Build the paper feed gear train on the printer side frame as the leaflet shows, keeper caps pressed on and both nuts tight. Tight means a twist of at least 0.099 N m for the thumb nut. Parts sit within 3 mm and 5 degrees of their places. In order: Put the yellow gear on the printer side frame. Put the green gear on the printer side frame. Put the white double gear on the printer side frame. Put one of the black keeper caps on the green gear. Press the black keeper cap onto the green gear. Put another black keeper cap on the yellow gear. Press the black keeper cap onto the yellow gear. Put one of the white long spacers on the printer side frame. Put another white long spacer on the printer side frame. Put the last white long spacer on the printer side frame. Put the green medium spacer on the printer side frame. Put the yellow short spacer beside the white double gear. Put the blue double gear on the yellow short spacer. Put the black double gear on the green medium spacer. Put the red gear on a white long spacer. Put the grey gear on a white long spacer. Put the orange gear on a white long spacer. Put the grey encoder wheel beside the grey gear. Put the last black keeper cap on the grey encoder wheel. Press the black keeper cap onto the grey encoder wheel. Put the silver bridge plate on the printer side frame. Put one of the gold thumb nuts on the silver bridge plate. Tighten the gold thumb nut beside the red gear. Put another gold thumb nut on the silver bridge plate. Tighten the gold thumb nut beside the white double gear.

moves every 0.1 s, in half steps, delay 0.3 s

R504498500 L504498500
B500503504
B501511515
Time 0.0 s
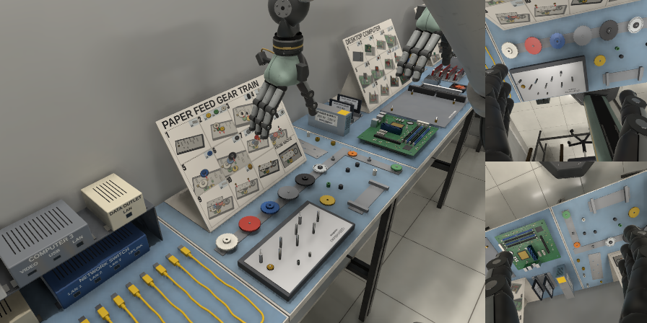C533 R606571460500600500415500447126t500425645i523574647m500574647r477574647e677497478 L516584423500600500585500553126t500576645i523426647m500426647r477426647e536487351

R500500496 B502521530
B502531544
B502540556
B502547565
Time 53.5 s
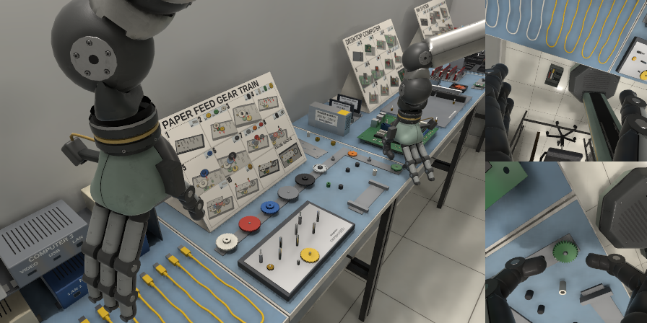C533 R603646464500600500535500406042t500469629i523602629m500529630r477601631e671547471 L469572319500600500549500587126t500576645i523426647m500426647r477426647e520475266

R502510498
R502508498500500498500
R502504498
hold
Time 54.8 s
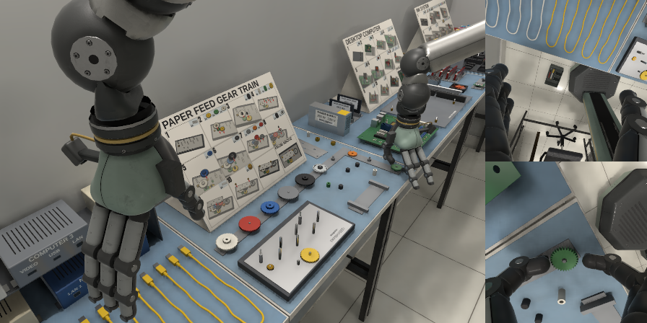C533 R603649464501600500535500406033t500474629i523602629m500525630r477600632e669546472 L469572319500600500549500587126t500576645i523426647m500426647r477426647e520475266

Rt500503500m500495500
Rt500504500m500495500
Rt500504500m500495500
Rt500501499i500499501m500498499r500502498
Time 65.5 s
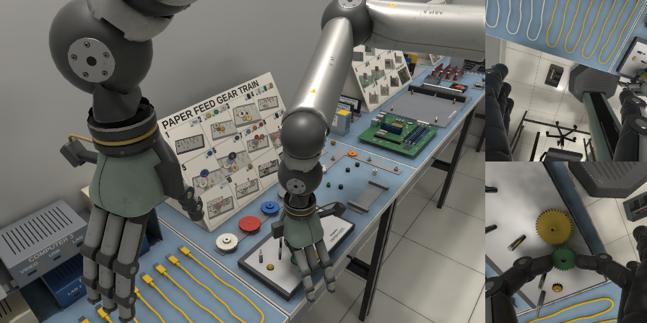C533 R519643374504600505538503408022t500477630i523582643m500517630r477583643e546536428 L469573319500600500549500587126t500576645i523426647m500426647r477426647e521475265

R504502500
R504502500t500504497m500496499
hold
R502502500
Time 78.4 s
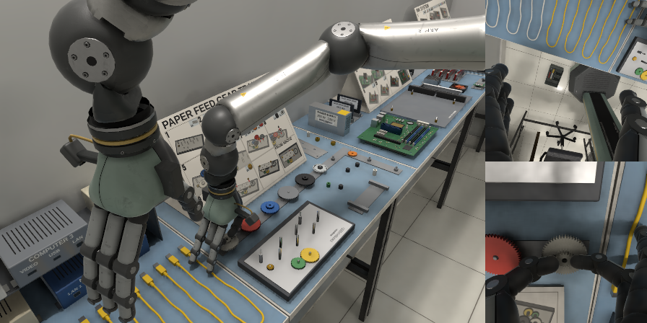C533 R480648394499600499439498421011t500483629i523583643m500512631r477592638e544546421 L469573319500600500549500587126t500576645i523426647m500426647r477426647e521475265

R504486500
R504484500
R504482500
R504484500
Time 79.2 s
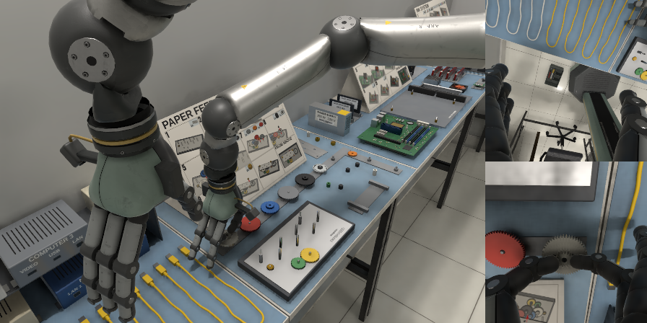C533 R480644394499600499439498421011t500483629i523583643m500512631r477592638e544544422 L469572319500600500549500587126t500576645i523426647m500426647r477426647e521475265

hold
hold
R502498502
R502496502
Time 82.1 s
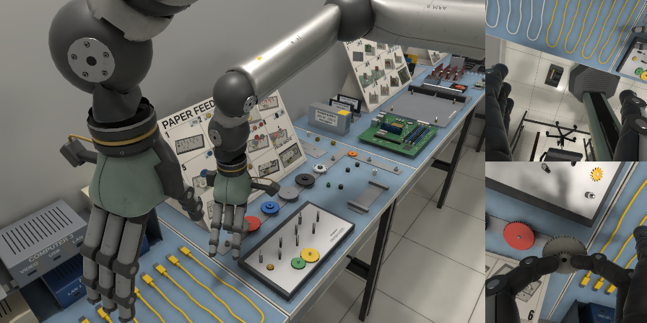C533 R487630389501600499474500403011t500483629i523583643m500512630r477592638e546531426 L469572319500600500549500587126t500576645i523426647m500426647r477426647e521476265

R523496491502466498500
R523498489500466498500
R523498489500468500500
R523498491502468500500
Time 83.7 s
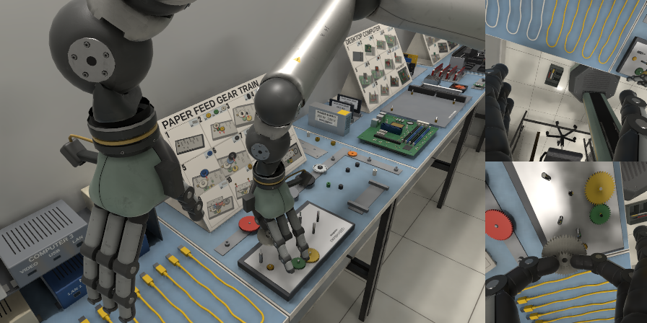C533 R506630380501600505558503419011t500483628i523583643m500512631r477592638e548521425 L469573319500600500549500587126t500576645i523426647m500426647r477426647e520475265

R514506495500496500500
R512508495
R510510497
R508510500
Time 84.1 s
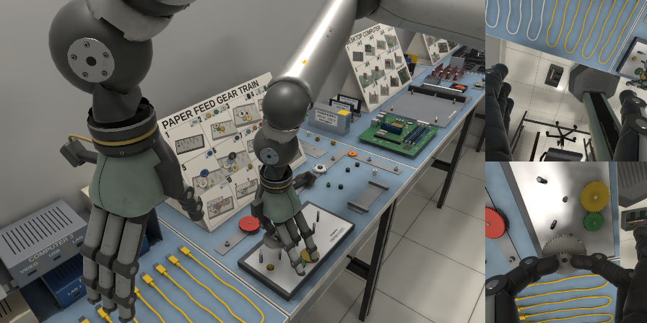C533 R508631379501600505562503422011t500483628i523583643m500512631r477592638e548521425 L469573319500600500549500587126t500576645i523426647m500426647r477426647e520475265

R506508500
R504506500
R504506500
R504504500
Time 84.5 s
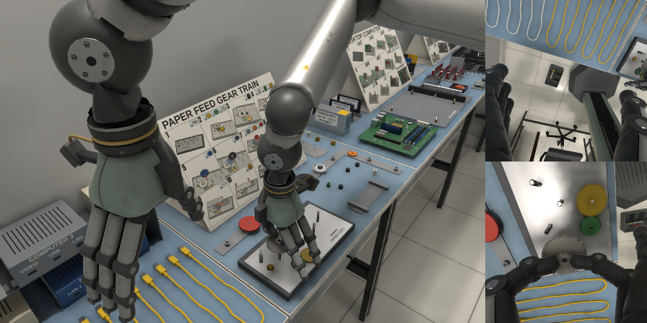C533 R509634378502600505563503422011t500483628i523583643m500512631r477592638e547523425 L469573319500600500549500587126t500576645i523426647m500426647r477426647e520475265

R504502500
R504502500
R504502500
hold
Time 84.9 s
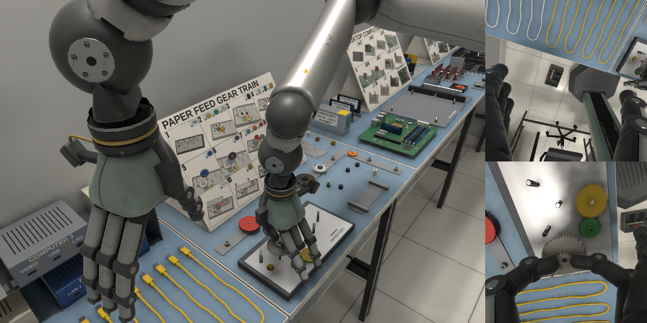C533 R510635378501600505563503422011t500483628i523583643m500512631r477592638e547524425 L469573319500600500549500587126t500576645i523426647m500426647r477426647e520475265

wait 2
R504500502498500498500
R502502502496500496500
R502502502496498496500
R502500504496498494500
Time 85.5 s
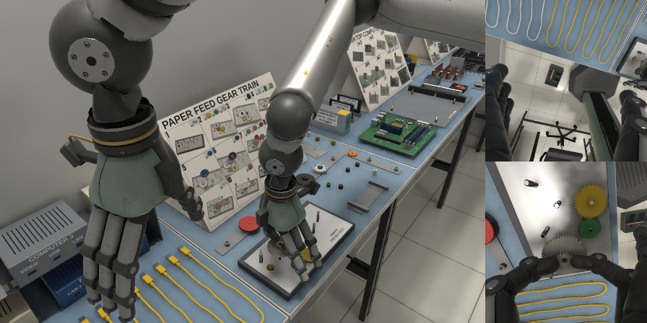C533 R510636378501600505563503422011t500483628i523583643m500512631r477592638e547524425 L469573319500600500549500587126t500576645i523426647m500426647r477426647e520475265

R502500502494500494500
R502500502496500496500
R504500502498500498500
hold
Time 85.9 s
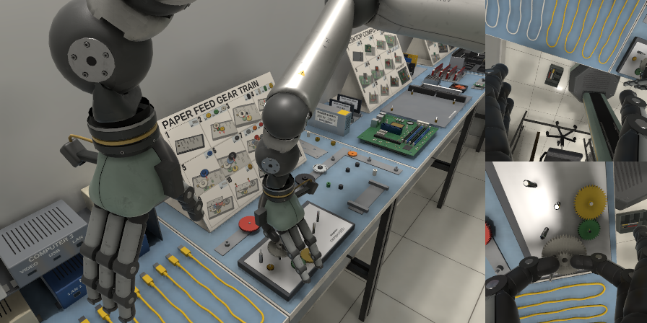C533 R510636378505600502563498423011t500483628i523583643m500512631r477592638e547525426 L469573319500600500549500587126t500576645i523426647m500426647r477426647e520475265

hold
R502498500
hold
Rt500502499m500495497
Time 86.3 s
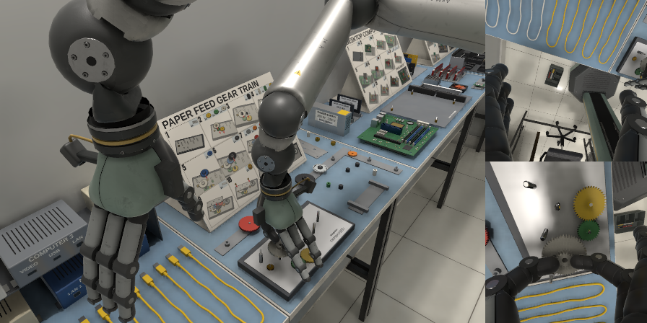C533 R510636378507600499563495423011t500483628i523583643m500512631r477592638e547526427 L469573319500600500549500587126t500576645i523426647m500426647r477426647e520475265

R502498500
R500498500
R500500500
R502502502
hold
R504500502
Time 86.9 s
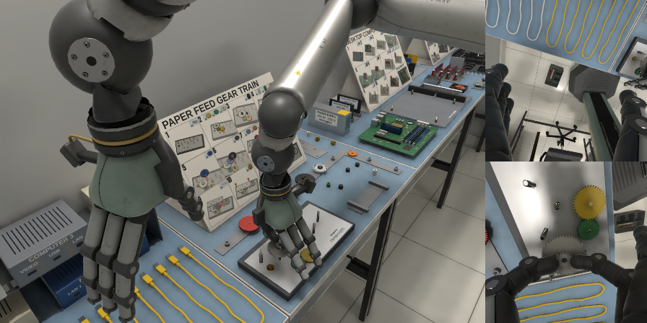C533 R510636378507600499563495423011t500483628i523583643m500512630r477592638e547526427 L469573319500600500549500587126t500576645i523426647m500426647r477426647e520475265

R504502502
R502504502
R502504500
R502504500
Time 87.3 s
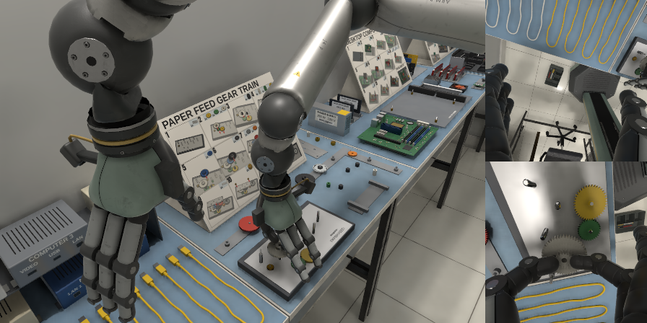C533 R510637378507600500563495423011t500483628i523583643m500512630r477592638e547527427 L469573319500600500549500587126t500576645i523426647m500426647r477426647e520475265

R502506500
R502506502
R502504502
R502504502
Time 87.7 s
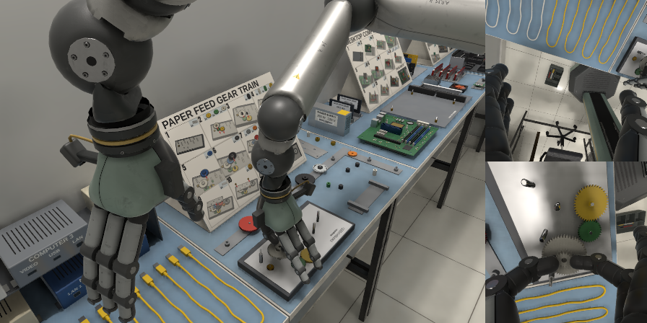C533 R510638378507600499563495423011t500483628i523583643m500512630r477592638e547528427 L469573319500600500549500587126t500576645i523426647m500426647r477426647e520475265

R502506502
R502508500
R502506500
R502506500
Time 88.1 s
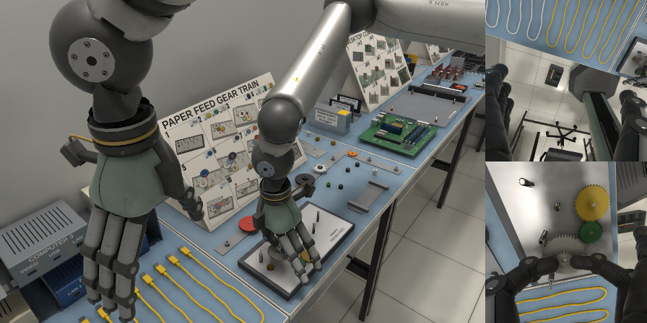C533 R510640378507600499563495423011t500483628i523583643m500512630r477592638e547528427 L469572319500600500549500587126t500576645i523426647m500426647r477426647e520475265

R502504502
R502504502
R502504502
R504506502
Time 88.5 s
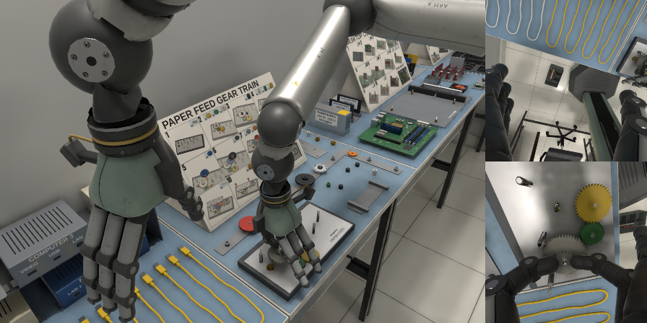C533 R510641378507600500563495423011t500483628i523583643m500512630r477592638e546530426 L469573319500600500549500587126t500576645i523426647m500426647r477426647e520475265

R502506502
R502506502
R502506502
R502506502
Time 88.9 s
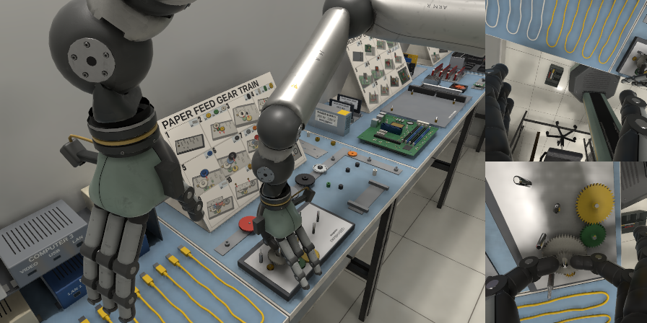C533 R510643378507600499563495423011t500483628i523583643m500512630r477592638e546531426 L469573319500600500549500587126t500576645i523426647m500426647r477426647e520475265

R502504502
R502504502
hold
R502502500
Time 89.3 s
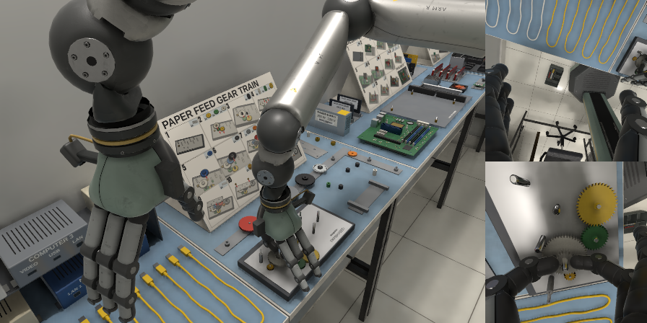C533 R510644378507600500563495423011t500483628i523583643m500512630r477592638e546531426 L469572319500600500549500587126t500576645i523426647m500426647r477426647e520475265

hold
hold
hold
hold
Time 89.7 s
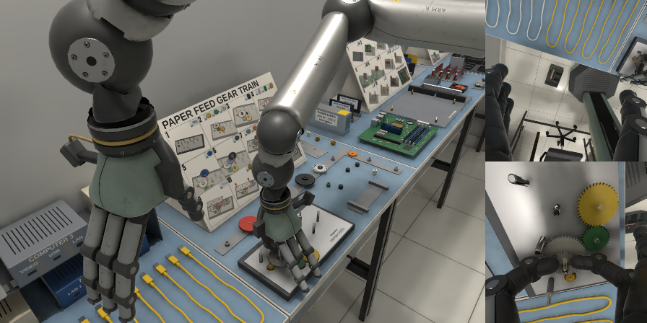C533 R510645378507600500563495423011t500483628i523583643m500512630r477592638e546532426 L469573319500600500549500587126t500576645i523426647m500426647r477426647e520475265

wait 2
R502498502
hold
Rm500496499
Rt500501500m500499500
Rt500499500m500501500
hold
Rt500498500m500502500
Rt500498500
Rt500496500m500504500
Rt500495500i500508495m500506500r500504497
Rt500497501i500513492m500506500r500506496
Ri500513491
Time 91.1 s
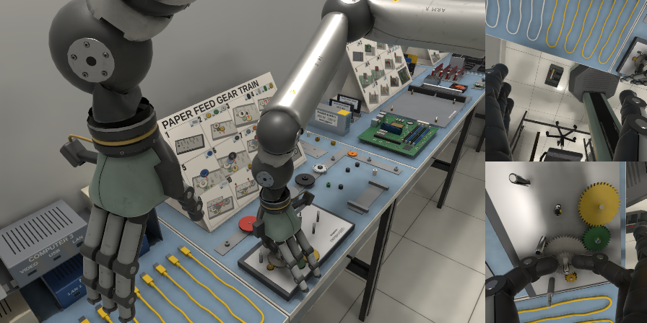C533 R510645379507600500563495423014t500482628i523583643m500513631r477592638e546532426 L468573319500600500549500587126t500576645i523426647m500426647r477426647e520475265

Ri500512491r500505496
Ri500509493r500507494
hold
hold
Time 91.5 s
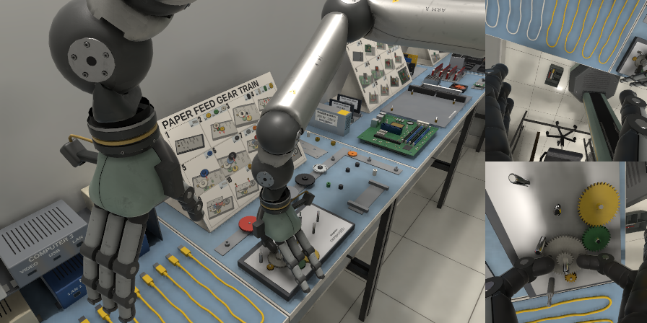C533 R510645378507600499563495423023t500478629i523593637m500519631r477596635e546532426 L469573319500600500549500587126t500576645i523426647m500426647r477426647e520475265

R502494502i500501499
R502488502
R502478500
R504464500i500502498
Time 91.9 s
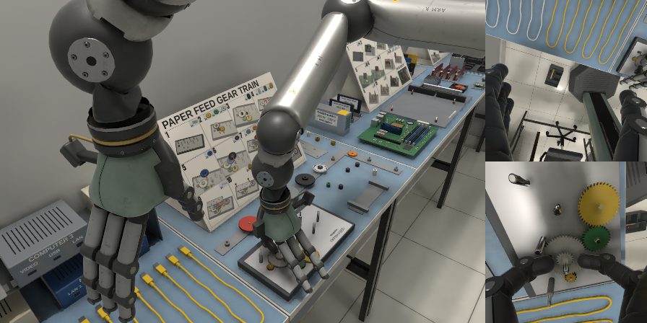C533 R510645378507600499563495423024t500478629i523602630m500520631r477601631e546532426 L469573319500600500549500587126t500576645i523426647m500426647r477426647e520475265

R504454504
R509450511500504502500
R513452523500510504500
R518464531500514508500
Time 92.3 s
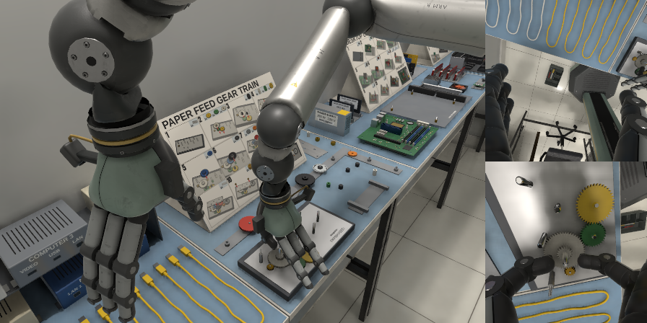C533 R510640378507600499563495423024t500478629i523601631m500520631r477601631e547529427 L468573319500600500549500587126t500576645i523426647m500426647r477426647e520475265

R516474533500516508500
R514482527500512506500
R509488517500506504500
hold
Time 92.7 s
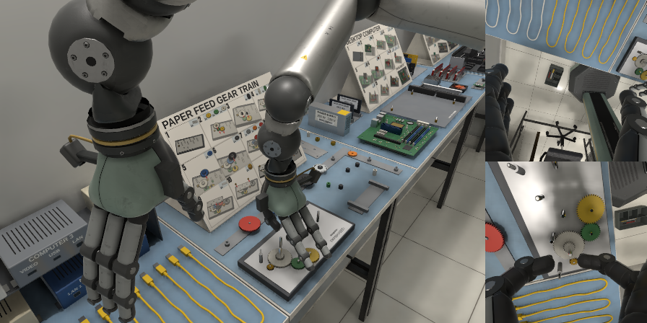C533 R512631383503600499558498419024t500478629i523601631m500520631r477601631e551523433 L469573319500600500549500587126t500576645i523426647m500426647r477426647e520475265

hold
hold
hold
Rt500499501m500501501
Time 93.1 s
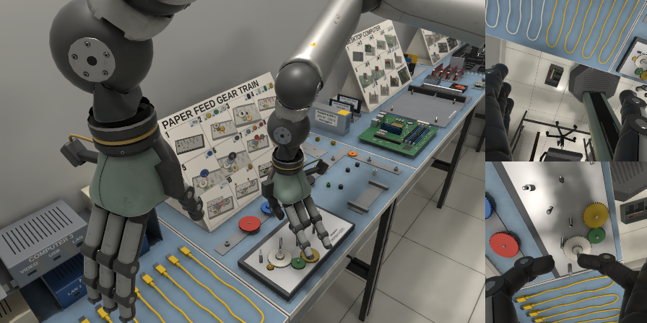C533 R513628387500600499553499415024t500478629i523601631m500520631r477601631e554521438 L469573319500600500549500587126t500576645i523426647m500426647r477426647e520475265

Rt500492508m500509508
Rt500474517m500527516
Rt500460517m500541516
Rt500456509m500544508
Rt500467501
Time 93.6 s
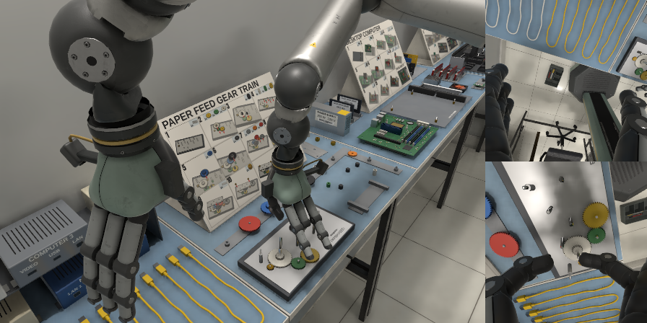C533 R513628387500600500553499415040t500471637i523601631m500529639r477601631e554521438 L469573319500600500549500587126t500576645i523426647m500426647r477426647e520475265

Rt500481498m500516498
Rt500491498
Rt500496499
Rt500501499i500502498m500498500
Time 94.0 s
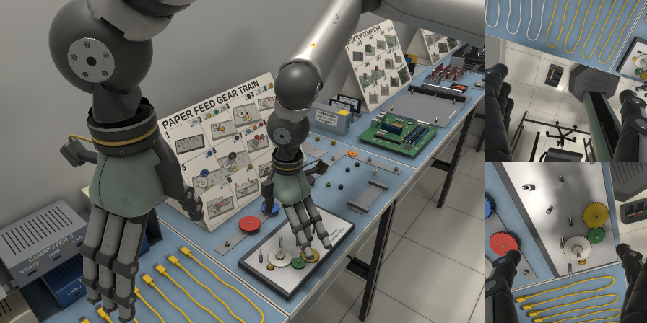C533 R513628387500600500553499416126t500428646i523601631m500572647r477601631e554521438 L469573319500600500549500587126t500576645i523426647m500426647r477426647e520475265

R504498504t500506500m500494500
R506498506500502500500t500509500m500491500
R509498509t500510500i500502498m500489500
R513498513500504500500t500510499m500489499
R515498519500506500500t500508499m500489499
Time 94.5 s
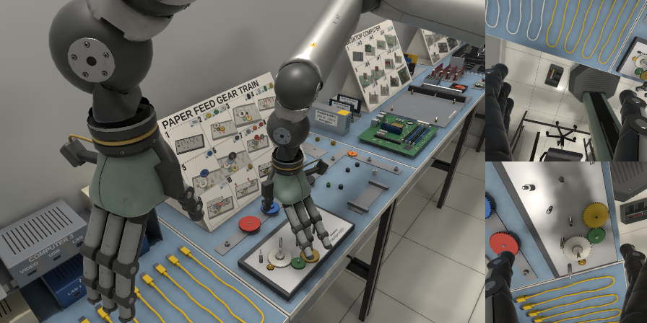C533 R513628387500600500554499416126t500428645i523601631m500571647r477601631e554521438 L469573319500600500549500587126t500576645i523426647m500426647r477426647e520475265

R517498521500508500500t500506499m500490499
R520498525500508500500t500505500m500490500e515494519
R524498529500510500500t500506500m500489500
R526500532500514500500t500508500m500488501
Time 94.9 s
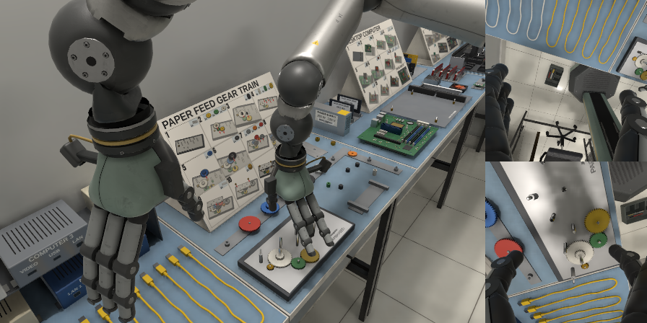C533 R516628390500600500550499414099t500440645i523600631m500556646r477601631e556521442 L469573319500600500549500587126t500576645i523426647m500426647r477426647e520475265

R528500536500518500500t500509500m500488500
R531500540500520500500t500509500m500488500
R533500542498522500500t500509500m500488500
R535502544498524500500t500509500m500488500
